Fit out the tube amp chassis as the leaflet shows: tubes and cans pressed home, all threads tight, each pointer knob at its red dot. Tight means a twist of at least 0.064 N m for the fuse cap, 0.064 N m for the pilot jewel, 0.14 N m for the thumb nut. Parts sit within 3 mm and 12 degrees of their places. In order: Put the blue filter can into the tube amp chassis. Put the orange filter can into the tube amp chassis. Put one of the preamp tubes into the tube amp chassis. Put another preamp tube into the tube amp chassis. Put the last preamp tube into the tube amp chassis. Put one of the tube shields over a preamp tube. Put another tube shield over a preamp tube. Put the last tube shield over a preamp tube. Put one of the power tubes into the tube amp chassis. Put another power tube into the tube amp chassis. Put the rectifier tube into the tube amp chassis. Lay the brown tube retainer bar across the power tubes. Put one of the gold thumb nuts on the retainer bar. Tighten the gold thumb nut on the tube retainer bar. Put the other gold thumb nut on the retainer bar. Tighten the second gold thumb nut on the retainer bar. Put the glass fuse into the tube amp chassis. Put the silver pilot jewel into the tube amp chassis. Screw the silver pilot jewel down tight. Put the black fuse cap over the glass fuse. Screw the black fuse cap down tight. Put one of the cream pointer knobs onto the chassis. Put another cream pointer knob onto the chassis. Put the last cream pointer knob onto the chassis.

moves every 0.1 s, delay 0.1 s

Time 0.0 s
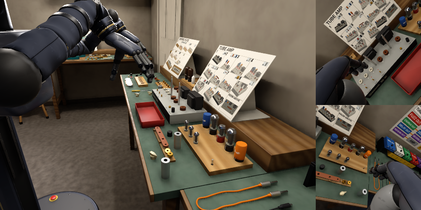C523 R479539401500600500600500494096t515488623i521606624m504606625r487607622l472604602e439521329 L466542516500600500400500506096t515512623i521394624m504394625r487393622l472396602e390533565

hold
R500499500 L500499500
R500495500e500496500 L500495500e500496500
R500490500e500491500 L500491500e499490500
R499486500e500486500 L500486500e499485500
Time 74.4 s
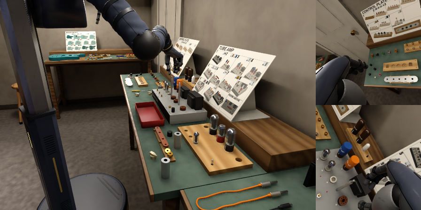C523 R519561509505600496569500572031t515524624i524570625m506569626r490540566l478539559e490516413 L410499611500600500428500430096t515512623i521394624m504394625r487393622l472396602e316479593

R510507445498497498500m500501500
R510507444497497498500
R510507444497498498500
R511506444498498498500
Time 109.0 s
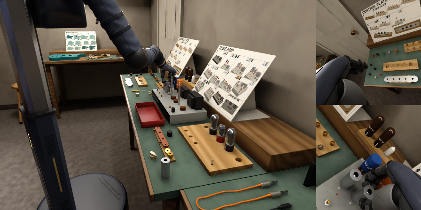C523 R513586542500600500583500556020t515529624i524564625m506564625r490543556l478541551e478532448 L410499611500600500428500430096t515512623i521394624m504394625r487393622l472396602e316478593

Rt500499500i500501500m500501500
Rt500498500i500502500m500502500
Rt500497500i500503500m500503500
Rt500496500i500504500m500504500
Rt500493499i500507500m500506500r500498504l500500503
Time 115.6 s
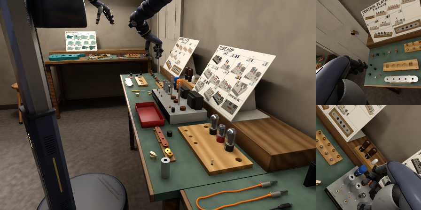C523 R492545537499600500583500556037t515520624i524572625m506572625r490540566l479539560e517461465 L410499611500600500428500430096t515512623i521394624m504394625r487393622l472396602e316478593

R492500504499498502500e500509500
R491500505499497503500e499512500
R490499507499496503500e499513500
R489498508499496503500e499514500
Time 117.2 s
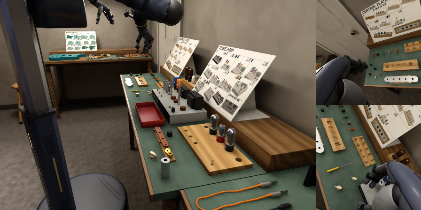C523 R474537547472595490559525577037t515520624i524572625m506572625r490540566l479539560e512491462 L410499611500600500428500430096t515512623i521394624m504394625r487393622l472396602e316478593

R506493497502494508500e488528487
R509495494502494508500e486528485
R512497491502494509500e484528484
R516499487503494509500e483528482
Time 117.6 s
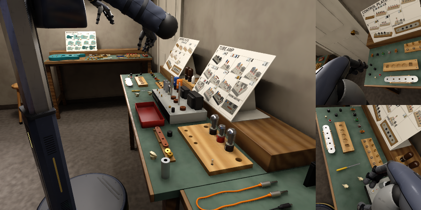C523 R476535545461592489547530583037t515520624i524572625m506572625r490540566l479539560e506503456 L410499611500600500428500430096t515512623i521394624m504394625r487393622l472396602e316478593

R519502484503494509500e482527480
R522504480504495508500e481525479
R524506475505496507500e480524477
R526509470505496507500e479523476
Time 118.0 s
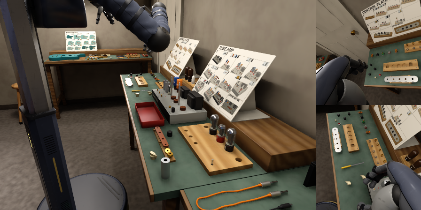C523 R485535538451586490537531588037t515520624i524572625m506572625r490540566l479539560e499515447 L410499611500600500428500430096t515512623i521394624m504394625r487393622l472396602e316478593

R527511466505496506500e477520475
R528513461506497505500e476518474
R527515456506498504500e475516472
R526517451506499503500e475514472
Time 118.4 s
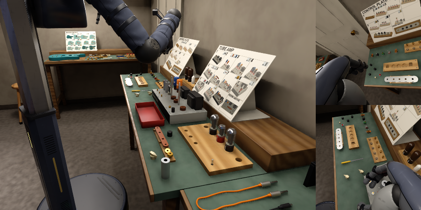C523 R496540523444582495530526592037t515520624i524572625m506572625r490540566l479539560e489524436 L410499611500600500428500430096t515512623i521394624m504394625r487393622l472396602e316478593

R525517446506499502500e474511472
R523518442506499501500e474509471
R521517439506500500500e474506471
R518516436505501498500e474504470
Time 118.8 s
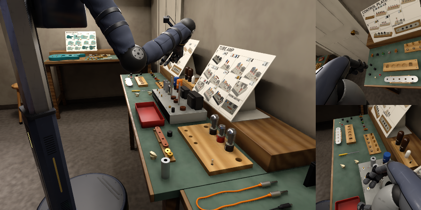C523 R507548499441581503528518594037t515520624i524572625m506572625r490540566l479539560e478529424 L410499611500600500428500430096t515512623i521394624m504394625r487393622l472396602e316478593

R515515433505501497500e474501470
R512513431504501495500e474499471
R509510430503501494500e475496472
R505507430503501494500e476494472
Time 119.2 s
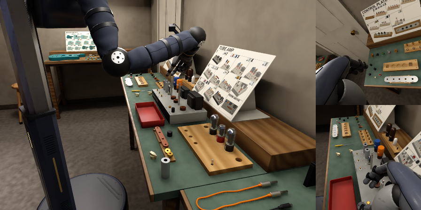C523 R513554471446584510531509595037t515520624i524572625m506572625r490540566l479539560e466530411 L410499611500600500428500430096t515512623i521394624m504394625r487393622l472396602e316478593

R503504430502501493500e476492473
R500500431501501491500e477491474
R498497432500501491500e478489475
R496494435499500491500
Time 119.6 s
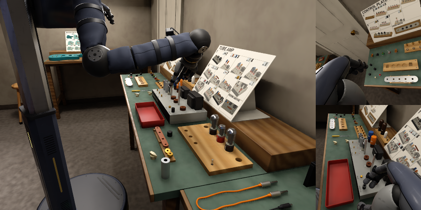C523 R515555441457589514534502594037t515520624i524572625m506572625r490540566l479539560e455527399 L410499611500600500428500430096t515512623i521394624m504394625r487393622l472396602e316478593

R495491438499500490500
R494489441498499490500
R492487444497499490500
R492484449497499491500
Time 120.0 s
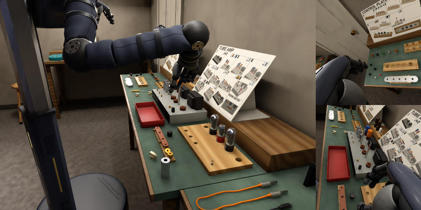C523 R513551414471595513534498594037t515520624i524572625m506572625r490540566l479539560e447521389 L410499611500600500428500430096t515512623i521394624m504394625r487393622l472396602e316478593

R492483453497499491500
R492482457496498491500e486484484
R491482461496498492500e487484485
R492482465496499492500e489486488
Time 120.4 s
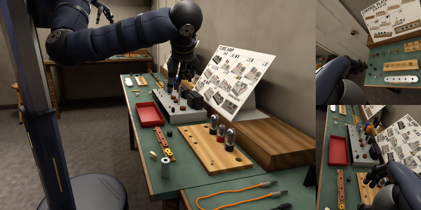C523 R510544394484598508532498595037t515520624i524572625m506572625r490540566l479539560e440515383 L410499611500600500428500430096t515512623i521394624m504394625r487393622l472396602e316478593

R493483470497499493500e490488490
R493485474497498494500
R494486478497498495500
R495488482497499496500
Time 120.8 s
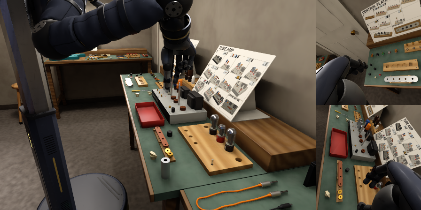C523 R507537381494600503530498595037t515520624i524572625m506572625r490540566l479539560e436510378 L410499611500600500428500430096t515512623i521394624m504394625r487393622l472396602e316478593

R496490486497499496500
R497492489498499497500
R498495493
R499497496
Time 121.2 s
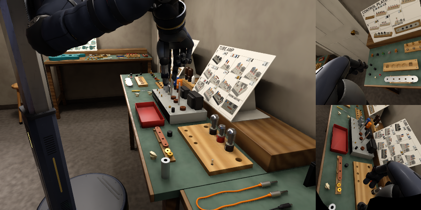C523 R506532375500600500529500596037t515520624i524572625m506572625r490540566l479539560e434508377 L410499611500600500428500430096t515512623i521394624m504394625r487393622l472396602e316478593

hold
hold
R501512501t500499500i500502500m500502500
R501524500500500499500
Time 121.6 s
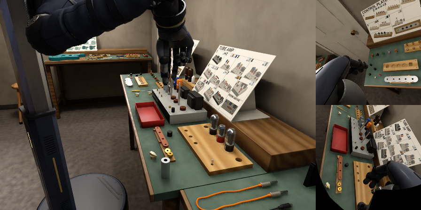C523 R506532374500600500528500596037t515520624i524572625m506572625r490540566l479539560e434507376 L410499611500600500428500430096t515512623i521394624m504394625r487393622l472396602e316478593

R500534500
R500540500
R500542501
R500541501
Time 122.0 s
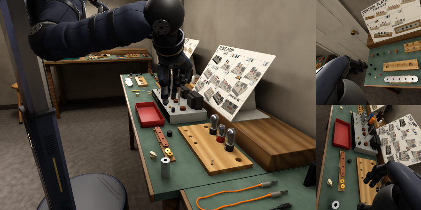C523 R506548374500600500529500596039t515520624i524574625m506574625r490540566l479539560e433511379 L410499611500600500428500430096t515512623i521394624m504394625r487393622l472396602e316478593

R500541500
R500541500
R500541500499500500500
R500541500
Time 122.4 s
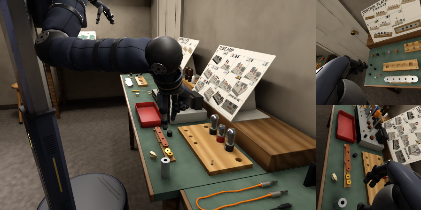C523 R506566375500600501529499596040t515520624i524574625m506574625r490540566l479539560e433516383 L410499611500600500428500430096t515512623i521394624m504394625r487393622l472396602e316478593

R500542500
R500541500
R500538500
R500532499
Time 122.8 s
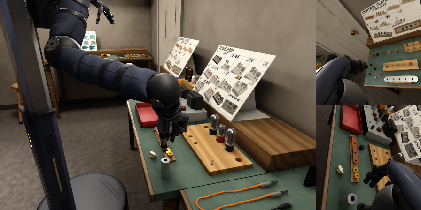C523 R506584375500600500528500596040t515520624i524574625m506574625r490540566l479539560e436520387 L410499611500600500428500430096t515512623i521394624m504394625r487393622l472396602e316478593

R500519499
hold
hold
hold
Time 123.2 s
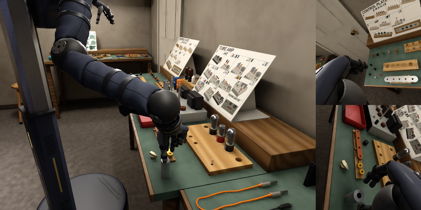C523 R506590374500600500528500596040t515520624i524574625m506574625r490540566l479539560e439521388 L410499611500600500428500430096t515512623i521394624m504394625r487393622l472396602e316478593

R498508500
R497516499
R497520499
R499518500
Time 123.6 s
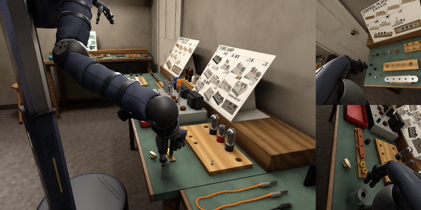C523 R505595374500600500528500596040t515520624i524574625m506574625r490540566l479539560e440522389 L410499611500600500428500430096t515512623i521394624m504394625r487393622l472396602e316478593

R500511501
R500503500
hold
Rt500503500i500496500m500497500
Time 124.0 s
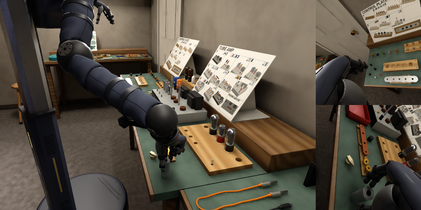C523 R505599374500600500528500596040t515520624i524574625m506574625r490540566l479539560e442523390 L410499611500600500428500430096t515512623i521394624m504394625r487393622l472396602e316478593

Rt500504500m500496500
Ri500496500
Rt500503500i500496500m500496500
Rt500503500i500496500m500496500
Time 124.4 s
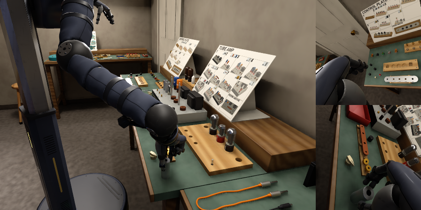C523 R505599374500600500528500596032t515523624i524570625m506571625r490540566l479539560e442523390 L410499611500600500428500430096t515512623i521394624m504394625r487393622l472396602e316478593

Ri500496500m500496500
Rt500503500i500496500m500496500
Ri500496500m500496500
Rt500503500i500496500m500496500
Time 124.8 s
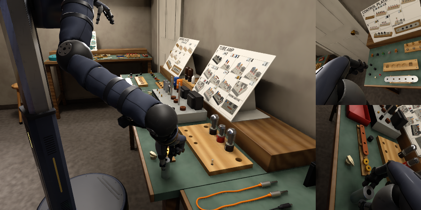C523 R505599374500600500528500596024t515526624i524565625m506566625r490540566l479539560e442523390 L410499611500600500428500430096t515512623i521394624m504394625r487393622l472396602e316478593

Rt500498500i500495500m500496500
Rt500503500i499499500m500499500
Rt501511498i499497499m500497499r500500497l500501498
Rt501519495i499495498m500495497l501500497
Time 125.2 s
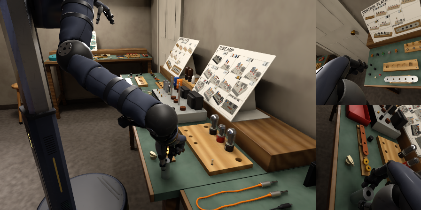C523 R505599374500600500528500596023t515525624i524563626m506563625r490540566l479539560e442523390 L410499611500600500428500430096t515512623i521394624m504394625r487393622l472396602e316478593

Rt501519495i499492497m500493497
Rt501518495i498490497m500491497r500500497l501501497
Rm500490497l501500497
Rr500500497
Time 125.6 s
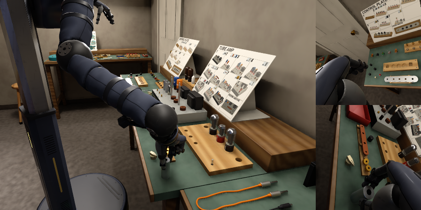C523 R505599374500600500528500596020t515528624i524563625m506563625r490540562l479540556e442523390 L410499611500600500428500430096t515512623i521394624m504394625r487393622l472396602e316478593

Ri499490497r500500497l500500498
hold
R500499500r499500497l500501498
R500492500
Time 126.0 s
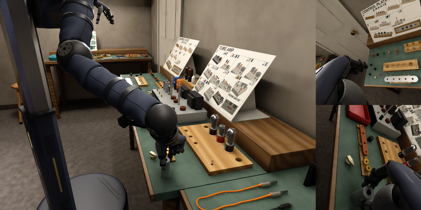C523 R505599374500600500528500596020t515528624i524563625m506563625r491540559l479540553e442523390 L410499611500600500428500430096t515512623i521394624m504394625r487393622l472396602e316478593

R500486500
R500489500r500501499l500501499
hold
hold
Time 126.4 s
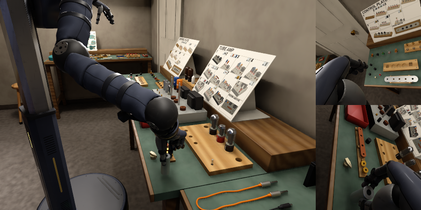C523 R505595374500600500528500596020t515528624i524563625m506563625r490540557l479541552e440522389 L410499611500600500428500430096t515512623i521394624m504394625r487393622l472396602e316478593

Rr500501499l500501499
hold
hold
R501493520500494500500m499491496r500502499
R502487540500488500500
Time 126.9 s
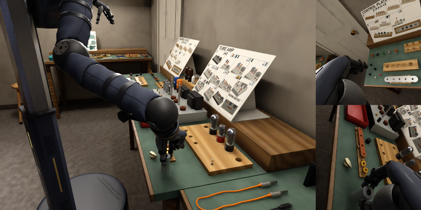C523 R505595374500600500528500596020t515528624i524563625m506563625r490542556l478542551e440522389 L410499611500600500428500430096t515512623i521394624m504394625r487393622l472396602e316478593

R503484551500485500500
R503483552500485500500
R504483552501485500500
R504484552501485500500
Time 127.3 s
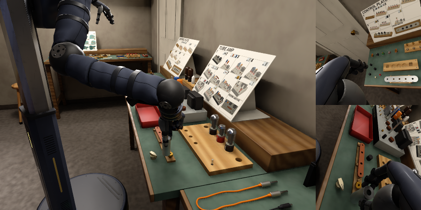C523 R506588393500600499509501600020t515528624i524563625m506563625r490543556l478542551e436524392 L410499611500600500428500430096t515512623i521394624m504394625r487393622l472396602e316478593

R505484552501485500500
R504483552501485500500
R504483552501485501500
R504484552500485501500
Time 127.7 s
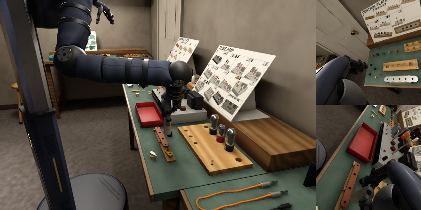C523 R508581416501600500486500599020t515528624i524563625m506563625r490543556l478542551e438526395 L410499611500600500428500430096t515512623i521394624m504394625r487393622l472396602e316478593

R503484552500485500500
R503484552501485500500
R504484552501485500500e528502509
R505483552501485500500e533497506
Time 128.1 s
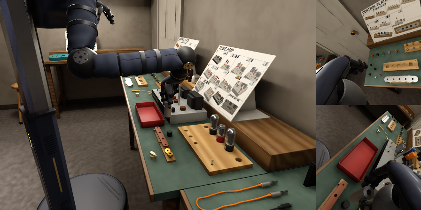C523 R509574438500600499465501593020t515528624i524562625m505563625r490543556l478542551e446528398 L410499611500600500428500430096t515512623i521394624m504394625r487393622l472396602e316478593

R504483552501485500500e536497509
R503482552501486500500e540494509
R503483552501486500500e541495516
R505483551501485500500e543493521
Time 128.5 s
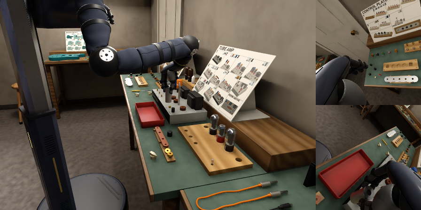C523 R511567461500600500445501583020t515528624i524562625m505563625r490543556l478542551e462527402 L410499611500600500428500430096t515512623i521394624m504394625r487393622l472396602e316478593

R505483552501485500500e544492527
R504483552500485501500e540493533
R503483552501485501500e539491537
R503483552501485500500e538486538
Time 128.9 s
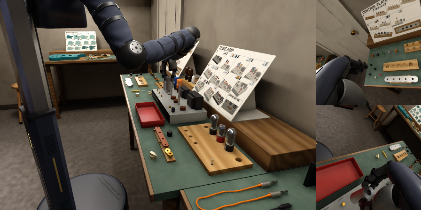C523 R512560483500600499427500569020t515528624i524562625m505563625r490543556l478542551e480524414 L410499611500600500428500430096t515512623i521394624m504394625r487393622l472396602e316478593

R504483551501486500500e535486543
R504483552501486500500e531485548
R504484553501485500500e528482551
R504486552501485500500e525478552
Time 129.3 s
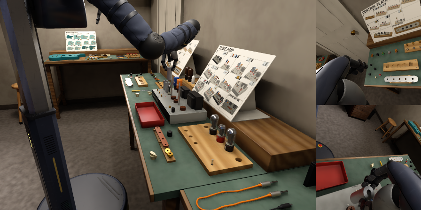C523 R514553505500600500414500551020t515528624i524562625m505563625r490543556l478542551e495518432 L410499611500600500428500430096t515512623i521394624m504394625r487393622l472396602e316478593

R504496549500486500500e516481553
R504509544500487499500
R502525530501491499500
R501536515501496500500
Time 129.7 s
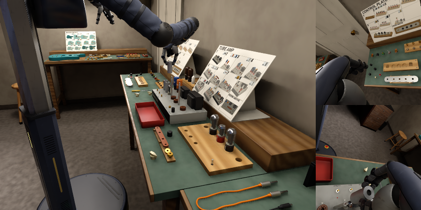C523 R515552526500600499405500532020t515528624i524562625m505563625r490543556l478542551e502510456 L410499611500600500428500430096t515512623i521394624m504394625r487393622l472396602e316478593

R500537504
R499529500
R499516499501500499500
hold
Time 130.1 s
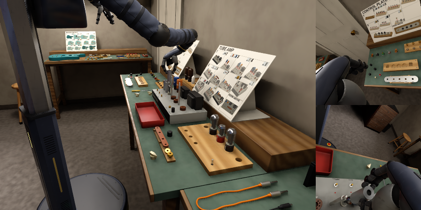C523 R515566531499600500404500528020t515528624i524562625m505563625r490543556l478542551e499512462 L410499611500600500428500430096t515512623i521394624m504394625r487393622l472396602e316478593

hold
hold
R501504500
R502508499
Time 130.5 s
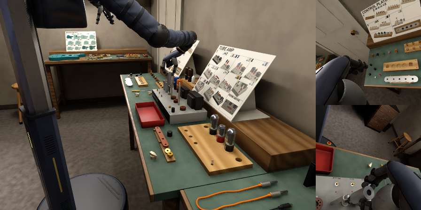C523 R515567531500600500404500528020t515528624i524562625m505563625r490543556l478542551e499512462 L410499611500600500428500430096t515512623i521394624m504394625r487393622l472396602e316478593

R502509499
R501507500
R500507500
R500508500
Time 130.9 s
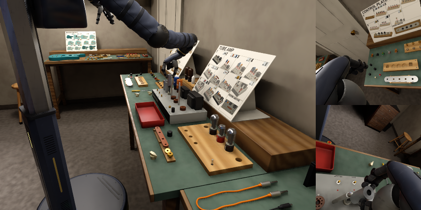C523 R516571530500600500404500528020t515528624i524562625m505563625r490543556l478542551e498513463 L410499611500600500428500430096t515512623i521394624m504394625r487393622l472396602e316478593

R500512500
R500516500
R500518500
R500518500
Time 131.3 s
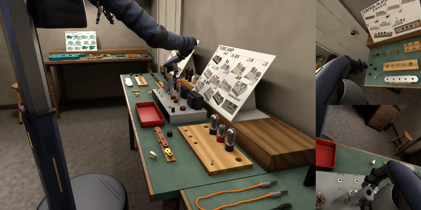C523 R516576531500600500404500528020t515528624i524562625m505563625r490543556l478542551e497513465 L410499611500600500428500430096t515512623i521394624m504394625r487393622l472396602e316478593

R500518500
R500516500
R500510500
hold
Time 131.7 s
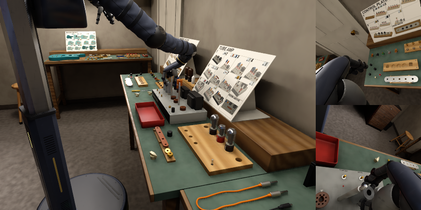C523 R516583531500600500404500528020t515528624i524562625m505563625r490543556l478542551e495513468 L410499611500600500428500430096t515512623i521394624m504394625r487393622l472396602e316478593

hold
hold
R500504499t502521493i498489496m500490495
R500508499t502522493m500489495
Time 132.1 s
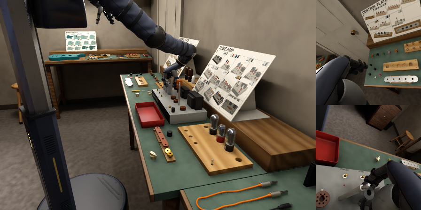C523 R516584531500600500404500528020t515528624i524562625m505563625r490543556l478542551e495513469 L410499611500600500428500430096t515512623i521394624m504394625r487393622l472396602e316478593

R500506500
hold
hold
hold
